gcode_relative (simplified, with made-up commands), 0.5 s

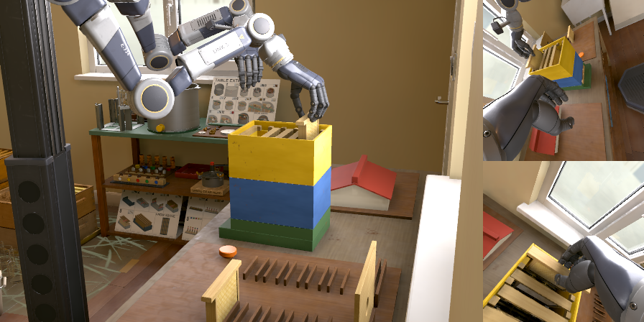R 591 -27 320, 4 6 -100, 98 -22 2, 15, tips 14 31 125, 21 62 125, 4 61 125, -13 60 122, -28 59 109. L 401 315 349, 0 -1 -100, -23 97 -1, 33, tips 15 -23 125, 21 -71 125, 4 -71 125, -12 -71 121, -27 -73 109. Base. Camera 557 -1384 605, -9 95 -28, 100 9 -2

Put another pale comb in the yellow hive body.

T1 G91 G1 X0.4 Y-0.1 Z-23.8 A0.0 B0.0 C0.0 S0.0
T2 G91 G1 X0.0 Y0.0 Z0.0 A0.0 B0.0 C0.0 S32.6
